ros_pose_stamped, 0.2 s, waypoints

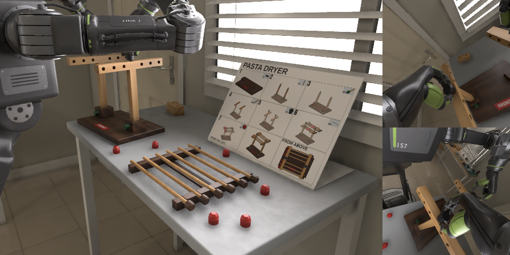R 393 -77 296, 0 -1 -100, -40 91 0, 25, tips 14 28 123, 23 69 125, 6 68 124, -10 40 62, -21 40 56. L 422 150 298, -1 1 -100, -99 11 1, 25, tips 15 -28 124, 24 -68 125, 6 -67 125, -10 -40 62, -21 -39 56. Base. Camera -297 -926 401, 72 61 -33, 65 -76 0
right_pose: {position: {x: 0.3927, y: -0.0774, z: 0.2957}, orientation: {x: 0.207, y: -0.978, z: 0.003, w: 0.003}}
right_gripper: {position: 0.0255}
right_thumb: {thumb_x: 0.0144, thumb_y: 0.0278, thumb_z: 0.1232}
right_index: {index_x: 0.0235, index_y: 0.0685, index_z: 0.1248}
right_middle: {middle_x: 0.0058, middle_y: 0.0680, middle_z: 0.1242}
right_ring: {ring_x: -0.0099, ring_y: 0.0401, ring_z: 0.0624}
right_little: {little_x: -0.0209, little_y: 0.0399, little_z: 0.0561}
left_pose: {position: {x: 0.4224, y: 0.1495, z: 0.2977}, orientation: {x: 0.666, y: -0.746, z: -0.007, w: 0.002}}
left_gripper: {position: 0.0248}
left_thumb: {thumb_x: 0.0154, thumb_y: -0.0279, thumb_z: 0.1236}
left_index: {index_x: 0.0241, index_y: -0.0682, index_z: 0.1251}
left_middle: {middle_x: 0.0064, middle_y: -0.0672, middle_z: 0.1247}
left_ring: {ring_x: -0.0097, ring_y: -0.0402, ring_z: 0.0619}
left_little: {little_x: -0.0209, little_y: -0.0393, little_z: 0.0564}
base: {forward: 0.0000, left: 0.0000, turn_left: 0.000}

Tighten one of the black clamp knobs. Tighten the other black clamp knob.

right_pose: {position: {x: 0.3922, y: -0.0771, z: 0.2966}, orientation: {x: -0.001, y: -1.000, z: 0.000, w: 0.000}}
right_gripper: {position: 0.0100}
right_thumb: {thumb_x: 0.0184, thumb_y: 0.0518, thumb_z: 0.1141}
right_index: {index_x: 0.0222, index_y: 0.0548, index_z: 0.1207}
right_middle: {middle_x: 0.0062, middle_y: 0.0576, middle_z: 0.1205}
right_ring: {ring_x: -0.0100, ring_y: 0.0400, ring_z: 0.0602}
right_little: {little_x: -0.0209, little_y: 0.0393, little_z: 0.0549}
left_pose: {position: {x: 0.4219, y: 0.1500, z: 0.2978}, orientation: {x: 0.493, y: -0.870, z: -0.003, w: 0.001}}
left_gripper: {position: 0.0096}
left_thumb: {thumb_x: 0.0174, thumb_y: -0.0567, thumb_z: 0.1126}
left_index: {index_x: 0.0218, index_y: -0.0514, index_z: 0.1201}
left_middle: {middle_x: 0.0060, middle_y: -0.0525, middle_z: 0.1187}
left_ring: {ring_x: -0.0097, ring_y: -0.0402, ring_z: 0.0589}
left_little: {little_x: -0.0209, little_y: -0.0393, little_z: 0.0544}
base: {forward: 0.0000, left: 0.0002, turn_left: 0.000}
